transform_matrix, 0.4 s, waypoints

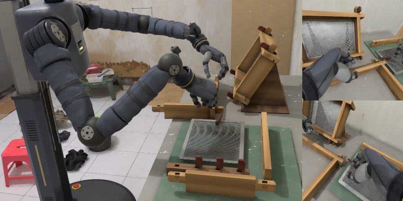R 570 -238 918, 1 39 -92, 100 -1 0, 9, tips 15 30 123, 16 64 124, 6 43 73, -10 40 65, -21 39 59. L 631 -3 933, -15 -65 -75, -97 23 -1, 26, tips 15 -27 124, 21 -67 125, 4 -68 125, -13 -68 122, -28 -70 109. Camera 472 -1287 1413, -7 91 -41, 100 4 -8
right matrix: 0.005 1.000 0.007 0.570 0.920 -0.008 0.391 -0.238 0.391 0.004 -0.920 0.918; gripper: 0.009; thumb: 0.015 0.030 0.123; index: 0.016 0.064 0.124; middle: 0.006 0.043 0.073; ring: -0.010 0.040 0.065; little: -0.021 0.039 0.059
left matrix: -0.174 -0.974 -0.148 0.631 -0.726 0.228 -0.649 -0.003 0.666 -0.005 -0.746 0.933; gripper: 0.026; thumb: 0.015 -0.027 0.124; index: 0.021 -0.067 0.125; middle: 0.004 -0.068 0.125; ring: -0.013 -0.068 0.122; little: -0.028 -0.070 0.109

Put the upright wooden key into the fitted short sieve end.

right matrix: 0.227 0.964 0.135 0.596 0.849 -0.264 0.457 -0.255 0.476 0.011 -0.879 0.900; gripper: 0.006; index: 0.015 0.064 0.125; middle: 0.006 0.044 0.073
left matrix: -0.133 -0.977 -0.164 0.631 -0.614 0.211 -0.761 0.006 0.778 -0.001 -0.628 0.937; gripper: 0.025; middle: 0.004 -0.066 0.125; ring: -0.013 -0.067 0.122; little: -0.028 -0.069 0.109
